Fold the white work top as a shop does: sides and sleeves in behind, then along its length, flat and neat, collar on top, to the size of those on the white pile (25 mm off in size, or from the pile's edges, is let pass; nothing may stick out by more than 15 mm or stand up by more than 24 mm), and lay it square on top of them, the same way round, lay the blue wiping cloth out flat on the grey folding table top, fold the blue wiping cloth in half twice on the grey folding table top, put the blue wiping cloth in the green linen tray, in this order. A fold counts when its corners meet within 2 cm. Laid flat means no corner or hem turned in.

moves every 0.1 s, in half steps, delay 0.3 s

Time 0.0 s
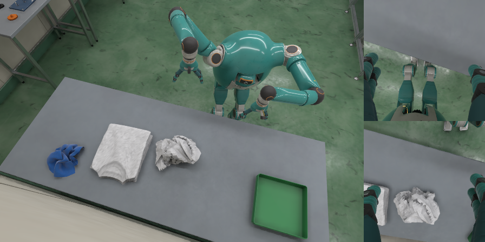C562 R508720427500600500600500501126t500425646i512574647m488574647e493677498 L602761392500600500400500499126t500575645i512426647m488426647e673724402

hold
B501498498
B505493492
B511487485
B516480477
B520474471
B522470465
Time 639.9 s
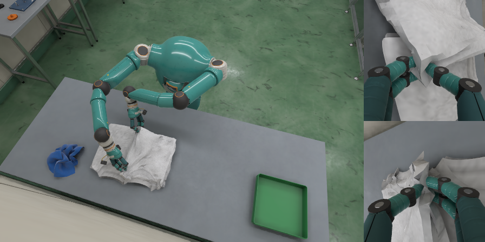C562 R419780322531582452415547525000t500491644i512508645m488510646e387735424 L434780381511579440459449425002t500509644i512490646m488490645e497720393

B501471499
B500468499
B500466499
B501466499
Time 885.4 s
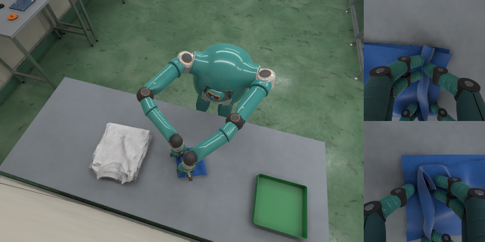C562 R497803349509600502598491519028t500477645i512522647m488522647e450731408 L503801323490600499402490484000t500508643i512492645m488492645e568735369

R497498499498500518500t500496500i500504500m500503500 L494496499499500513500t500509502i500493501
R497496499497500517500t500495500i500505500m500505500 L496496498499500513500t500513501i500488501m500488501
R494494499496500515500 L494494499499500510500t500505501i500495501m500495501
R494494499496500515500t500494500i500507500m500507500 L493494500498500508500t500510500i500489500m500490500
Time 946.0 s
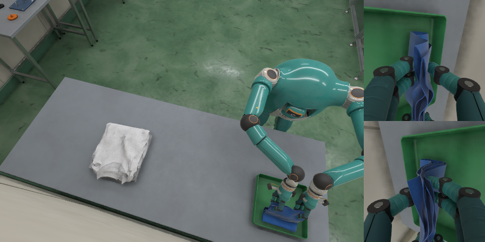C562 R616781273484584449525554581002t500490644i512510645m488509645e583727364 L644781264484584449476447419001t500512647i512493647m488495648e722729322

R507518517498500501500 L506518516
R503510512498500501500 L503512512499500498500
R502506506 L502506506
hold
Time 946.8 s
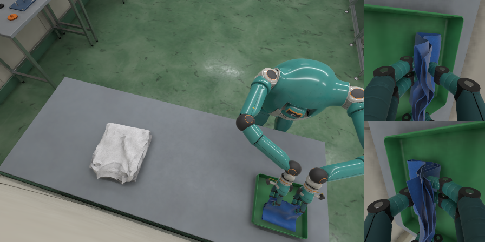C562 R618788279483583447524556579002t500490644i512510645m488509645e579730366 L646787270484583447476445420001t500512647i512493647m488495648e726732322

R503512512 L503512512
R506516516 L507516514
R504518517 L507518517
R504516517 L506518516
R504516517 L506516516
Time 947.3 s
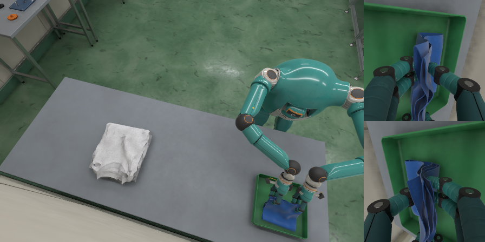C562 R619789281484583447524556579002t500490644i512510645m488509645e578730366 L646789272483583446476444421001t500512647i512493647m488495648e727732322

R507518517 L506516516
R507518517 L507518517
R506518516 L506520516
R504518517 L504518517
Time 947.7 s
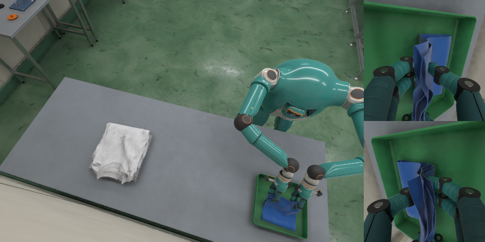C562 R619793284483583447524556579002t500490644i512510645m488509645e576732367 L647792275483583446476444421001t500512647i512493647m488495648e729734322

R504518517 L504518517
R503518515 L506518516
R505518514 L505518514
R503514512 L503514512
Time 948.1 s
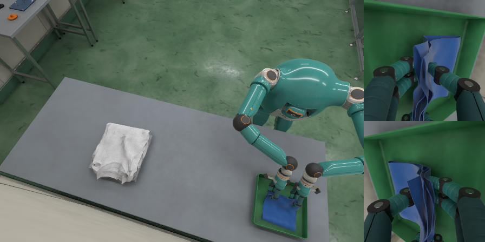C562 R621797288483583447524556579002t500490644i512510645m488509645e575734368 L648796279483583446476444421001t500512647i512493647m488495648e731736322

R503510508 L503510508
R501506504 L501506504
hold
L500500500
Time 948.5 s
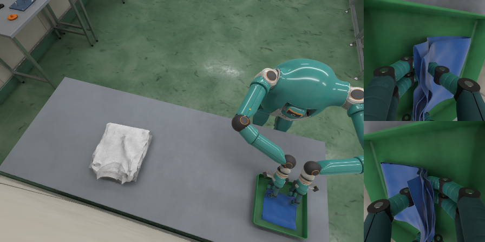C562 R622800291483583447524556579002t500490644i512510645m488509645e575736368 L649800282483583446476444421001t500512647i512493647m488495648e732738322

hold
hold
R499498496502500499500t500505498i500497499m500497499 L499498496503500501500t500490496i500506497m500507496
R500496493503500498500t500497500i500503500m500503500 L497496492504500499500t500495498i500501499m500501498
R499496491504500499500t500493501i500506501m500507501 L497496492504500499500t500505499i500491500m500490499
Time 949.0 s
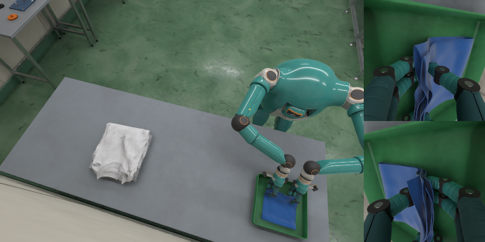C562 R622801291483583447524556579002t500490644i512510645m488509645e574737369 L649801283483583446476444421001t500512647i512493647m488495648e732739322

R497496492506500498500t500493501i500506501m500507501 L496496493506500498500t500500499i500497499m500496499
R498496494512500497500t500492501i500507501m500508501 L497498495512500497500t500508499i500489499m500488499
R501498497518500495500 L499500498519500492500t500503500i500496500m500496500
R502502499522500493500t500495500i500506500m500505500e515490490 L502502499522500493500t500508500i500491500m500491500
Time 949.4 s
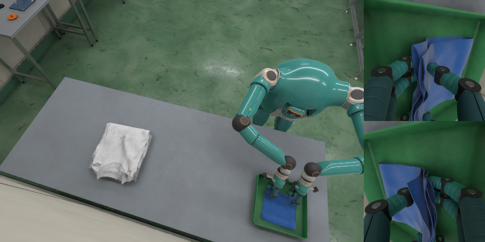C562 R621800290484585449524553581010t500486645i512513646m488513646e575736368 L649800281484584449476446419007t500513646i512489647m488490647e731738322

R500502500522500493500t500496500m500504500 L500500500523500494500t500504500i500496500m500496500
R498500501522500493500t500495500i500505500m500505500 L501500502522500493500t500507500i500493500m500493500
R499500503522500493500i500504500m500504500 L502502503522500493500t500503500i500496500m500497500
R502504503522500493500t500495500i500506500m500506500 L501504504522500493500t500507500i500493500m500493500
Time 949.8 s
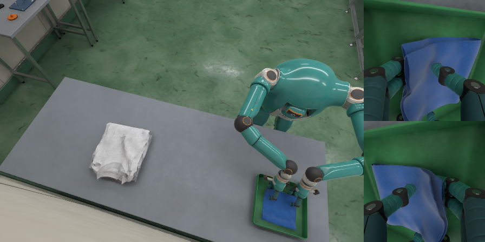C562 R621800290488591461527541587024t500479645i512520647m488520646e578735367 L649800281488591461474459413021t500520645i512482647m488482647e728737322

R503504505523500494500i500504500m500504500 L501502504522500493500t500504500i500496500m500496500
R502502506523500494500t500494500i500506500m500506500 L501502504522500493500t500507500i500493500m500493500
R502500506522500493500t500496500i500504500m500504500 L502502506523500494500t500503500i500496500m500496500
R502500506522500493500t500493500i500507500m500507500 L502500506522500493500t500508500i500492500m500492500
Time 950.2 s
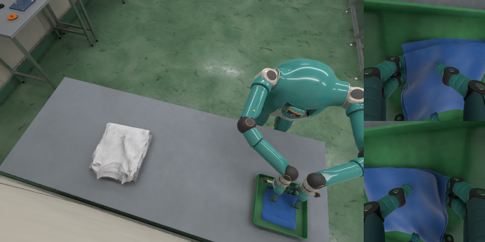C562 R622801291493597476528525593035t500473645i512526647m488526647e581735365 L649801282493597477472475407034t500526646i512475647m488475647e724737322

R502498506520500494500t500496500i500504500m500504500 L502496506520500494500t500504500i500497500m500496500
R502490506517500496500t500493500i500507500m500507500 L502490506516500494500t500508500i500492500m500492500
R500482507512500497500 L503484505511500495500i500494500
R500474507 L503476505506500498500
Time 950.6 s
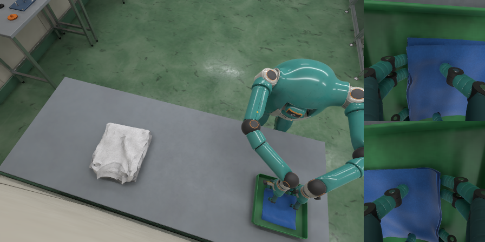C562 R622801293498600493529508595048t500467645i512532647m488532647e586735362 L650801284497600493471492405047t500533646i512468647m488468647e718738323

R498468504 L504468502
R497458502 L506456498
R494448502498500501500 L506448498498500501500
R493438500 L505438497
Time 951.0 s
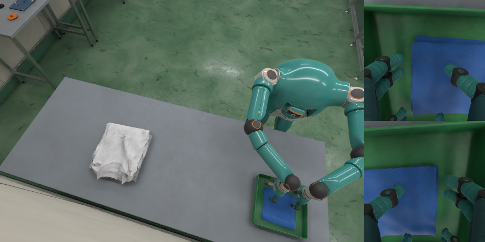C562 R622797294500600500529500596059t500462645i512537647m488537647e589734361 L650797285499600500471500404059t500539646i512462647m488462647e714736324

R491434501498500501500 L508434494497500499500
R491434501496500501500 L508430494496500501500
R491440501 L508436497
R496462501 L503460498
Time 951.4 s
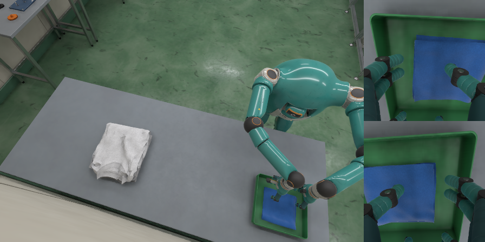C562 R621785294499600499529502596059t500461645i512538647m488538647e587728361 L651785285499600499471499404060t500539646i512462647m488462647e716731323

R499488498 L502488499
R499500498
hold
R499498503t500497500i500503500m500503500 L501498502t500503500i500497500m500497500
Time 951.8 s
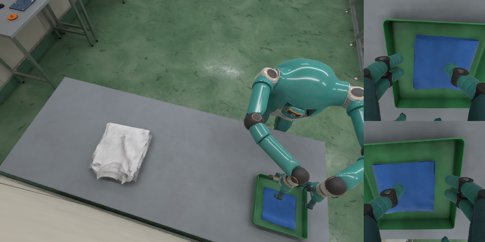C562 R620775295499600497529503596059t500461645i512538647m488538647e586722363 L653774284498600497471497404060t500539646i512462647m488462647e717724323

R498490511498500501500 L507492507497500499500
R493482522t500496500i500504500m500504500 L517482515496500501500t500504500i500496500m500496500
R489468537497500502500t500493500i500507500m500507500 L530470523497500502500t500507500i500493500m500493500
R486460548496500501500t500496500i500504500m500504500 L538462532497500502500t500504500i500496500m500496500
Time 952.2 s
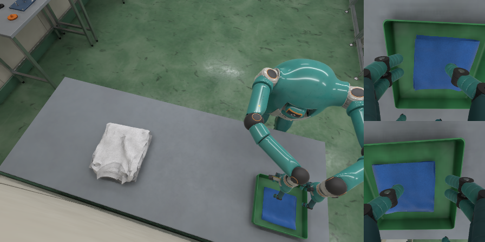C562 R619774295499600497529503596062t500460645i512539647m488539647e586722363 L653774284499600497471497404063t500540646i512461647m488461647e718724323

R486458555496500501500t500490500i500510500m500510500 L542460537496500501500t500510500i500490500m500490500e560472500
R488464557496500501500t500496500i500504500m500504500 L541462540496500501500t500504500i500496500m500496500
R489468558496500501500t500490500i500510500m500510500 L542468541497500502500t500510500i500489500m500489500
R489472563497500502500t500497500i500503500m500503500 L542472544497500502500t500503500i500496500m500497500
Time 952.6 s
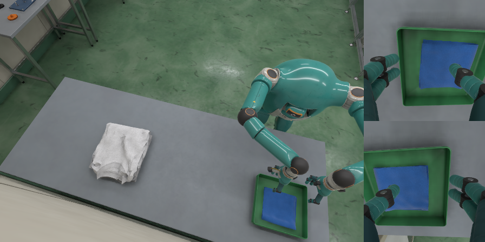C562 R617767303498600493529507595073t500454645i512544647m488544647e578719367 L660767290497600493471493404074t500546646i512455647m488455647e727721322

R491476566497500502500t500490500i500510500m500510500 L542478549497500499500t500511500i500490500m500490500
R491480566t500496500i500503500m500503500 L544480550497500499500t500503500i500498500m500498500
R491484566498500501500t500491500i500510500m500510500 L544482550498500501500t500510500i500491500m500490500
R492486563498500501500t500497500i500502500m500502500 L542484549498500501500t500504500i500498500m500497500
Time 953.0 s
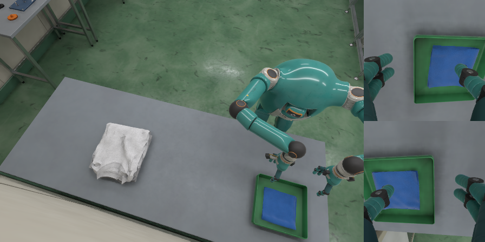C562 R614761316496599489529511595090t500446646i512553647m488553647e568715376 L669761299496599490471489405091t500555646i512446647m488446647e740716323

R494488552498500501500t500491500i500509500m500509500 L534486540t500510499i500490499m500490499
R496492537t500487500i500514500m500514500e483486526 L525490529500500500500t500510500i500489500m500488499
R498496518i500511500 L513496515500500500500i500489500m500489499
Ri500506499m500506499 Lt500505500i500493500m500494500
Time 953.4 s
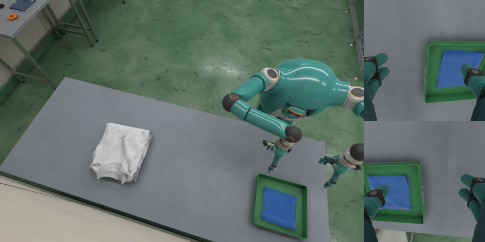C562 R613757330496599487529514595105t500438646i512560647m488560647e560712384 L678757310495599487472486405108t500564646i512439647m488439647e752714326

Lt500503500
hold
hold
hold
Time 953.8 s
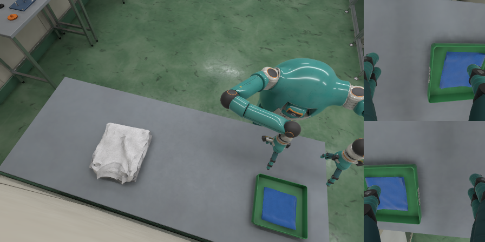C562 R612756334495599487529514595126t500425646i512573647m488574647e558710388 L680756313495599487472486405126t500574646i512426647m488426646e756712327

hold
R500500500
hold
hold
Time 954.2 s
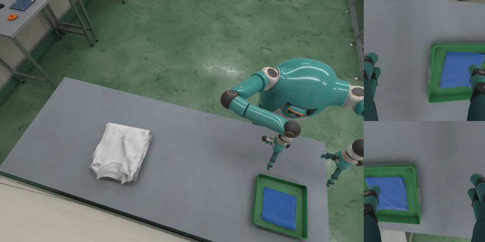C562 R612756333495599487529514595126t500425646i512574646m488574646e558710388 L680756312495599487472486405126t500576646i512425647m488426647e755712327

hold
hold
hold
hold
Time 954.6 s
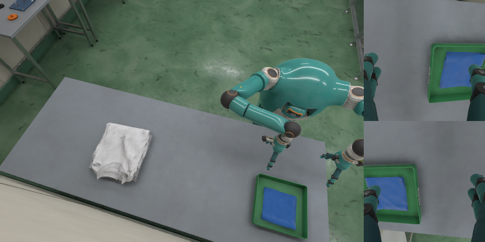C562 R612756333495599487529514595126t500425646i512574646m488574646e558710388 L680756312495599487472486405126t500576646i512425647m488426647e755712327

hold
hold
hold
hold
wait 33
done
